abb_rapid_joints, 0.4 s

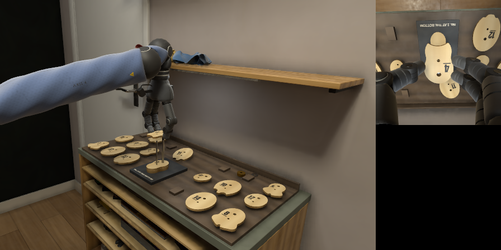R joints 36 4 23 74 -31 -110 -61, 908 -438 162, 2 -1 -100, 34 94 0, 46, tips 0 -35 176, 15 33 178, -15 34 178. Torso joints 946. Base. Camera 198 -949 441, 83 47 -28, 50 -86 4
MoveAbsJ [36.2,3.8,22.5,73.5,-31.4,-109.8,-61.0], vmax, fine, tool0;
g_MoveTo 45.7;
Set_thumb [0.0,-34.7,176.2];
Set_index [15.2,32.5,177.7];
Set_middle [-15.2,34.4,178.0];
Set_torso [945.8];
Set_base [0.0,0.0,0.0];

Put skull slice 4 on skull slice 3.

MoveAbsJ [35.9,4.0,22.4,73.1,-31.5,-109.1,-60.9], vmax, fine, tool0;
g_MoveTo 30.8;
Set_thumb [0.0,-20.8,172.7];
Set_index [15.2,23.2,175.8];
Set_middle [-15.2,22.9,175.4];
